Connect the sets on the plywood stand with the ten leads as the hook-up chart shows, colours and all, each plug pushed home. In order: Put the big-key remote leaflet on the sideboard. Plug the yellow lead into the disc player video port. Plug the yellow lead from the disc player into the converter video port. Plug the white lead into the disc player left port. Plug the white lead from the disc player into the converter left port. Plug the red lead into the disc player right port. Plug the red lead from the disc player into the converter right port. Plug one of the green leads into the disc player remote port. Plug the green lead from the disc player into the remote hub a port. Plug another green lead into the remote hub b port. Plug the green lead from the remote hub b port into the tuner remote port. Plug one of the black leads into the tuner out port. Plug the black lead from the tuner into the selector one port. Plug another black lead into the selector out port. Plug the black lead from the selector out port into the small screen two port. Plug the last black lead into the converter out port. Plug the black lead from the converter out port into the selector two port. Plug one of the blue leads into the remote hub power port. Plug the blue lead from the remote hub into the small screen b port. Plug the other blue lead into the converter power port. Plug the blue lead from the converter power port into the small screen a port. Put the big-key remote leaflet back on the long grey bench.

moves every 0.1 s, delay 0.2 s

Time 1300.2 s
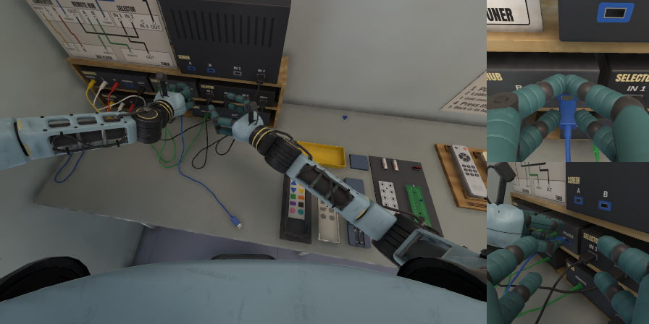C560 R486602352430503571571501570049t519467631i519533631m481533631r481467631e582608262 L453612375515535592598502483000t519502630i519493630m481487631r481513631e390558280 E500560

hold
L500501499
L500502500e502498503
L500503501e504497505
L501502502e505496506
L501503502e505498505
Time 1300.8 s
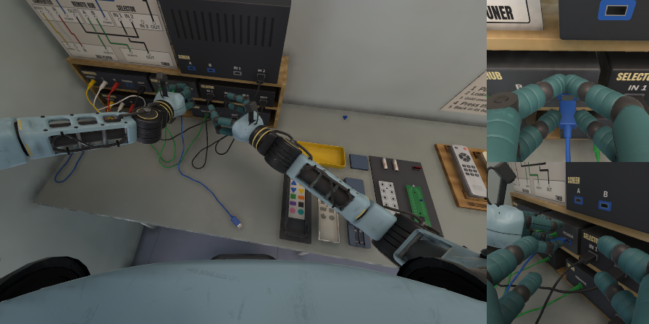C560 R486602352430503571571501570049t519467631i519533631m481533631r481467631e583607262 L453613375515535592598502483000t519502630i519493630m481487631r481513631e391558280 E500560

L501503502501500501500e504500504
L501504502
L501504501
hold
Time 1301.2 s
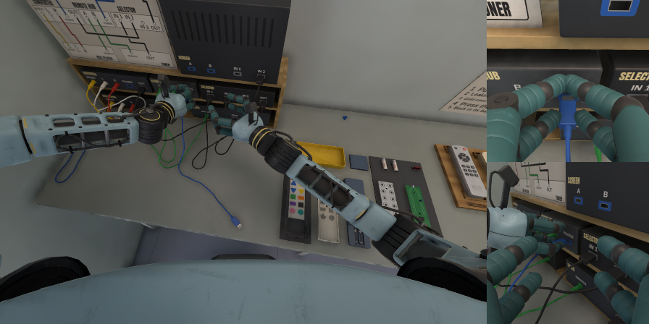C560 R486602352430503571571501570049t519467631i519533631m481533631r481467631e582608262 L453614376515535593598503483000t519502630i519493630m481487631r481513631e392558282 E500560

L500501500
hold
hold
hold
